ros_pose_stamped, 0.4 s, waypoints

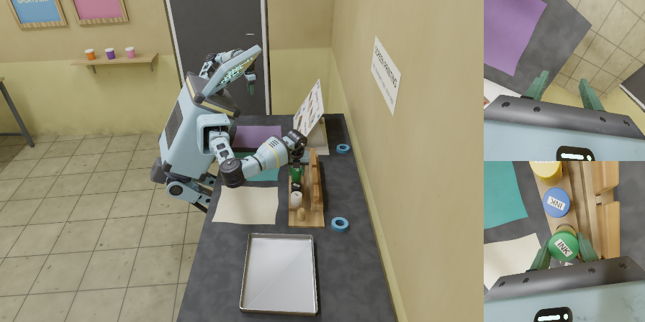R 388 -494 102, 7 16 -98, 93 -38 0, 47. L 402 301 183, 0 0 -100, 0 100 0, 60. Base. Camera -110 -1704 1112, 16 80 -58, 96 -26 -9
right_pose: {position: {x: 0.3876, y: -0.4937, z: 0.1024}, orientation: {x: -0.826, y: -0.557, z: -0.075, w: 0.048}}
right_gripper: {position: 0.0474}
left_pose: {position: {x: 0.4023, y: 0.3006, z: 0.1829}, orientation: {x: 0.000, y: 1.000, z: 0.001, w: 0.001}}
left_gripper: {position: 0.0598}
base: {forward: 0.0000, left: 0.0000, turn_left: 0.000}

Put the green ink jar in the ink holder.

right_pose: {position: {x: 0.3879, y: -0.4934, z: 0.0945}, orientation: {x: -0.826, y: -0.557, z: -0.075, w: 0.048}}
right_gripper: {position: 0.0375}
left_pose: {position: {x: 0.4025, y: 0.3004, z: 0.1828}, orientation: {x: -0.002, y: 1.000, z: 0.002, w: 0.001}}
base: {forward: -0.0001, left: 0.0001, turn_left: 0.000}
